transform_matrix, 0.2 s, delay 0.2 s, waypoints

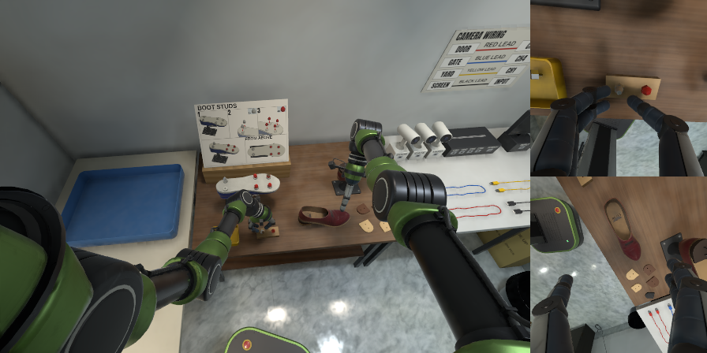R 672 -116 1065, 0 0 -100, 100 0 0, 126, tips 0 -75 146, 12 74 147, -12 74 147. L 554 170 828, 1 -2 -100, 36 -93 2, 22, tips 0 20 145, 12 -19 147, -12 -19 147. Base. Camera 107 22 1817, 58 17 -80, 28 -96 0
right matrix: 0.000 1.000 -0.003 0.672 1.000 0.000 -0.001 -0.116 -0.001 -0.003 -1.000 1.065; gripper: 0.126; thumb: 0.000 -0.075 0.146; index: 0.012 0.074 0.147; middle: -0.012 0.074 0.147
left matrix: 0.934 0.358 0.008 0.554 0.358 -0.934 -0.017 0.170 0.001 0.019 -1.000 0.828; gripper: 0.022; thumb: 0.000 0.020 0.145; index: 0.012 -0.019 0.147; middle: -0.012 -0.019 0.147
base: 0.000 0.000 0.000

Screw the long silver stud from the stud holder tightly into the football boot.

right matrix: 0.000 1.000 -0.002 0.672 1.000 0.000 0.000 -0.115 0.000 -0.002 -1.000 1.065
left matrix: 0.946 0.325 0.005 0.554 0.326 -0.945 -0.018 0.166 -0.001 0.019 -1.000 0.794; gripper: 0.025; thumb: 0.000 0.022 0.145; index: 0.012 -0.021 0.147; middle: -0.012 -0.021 0.147
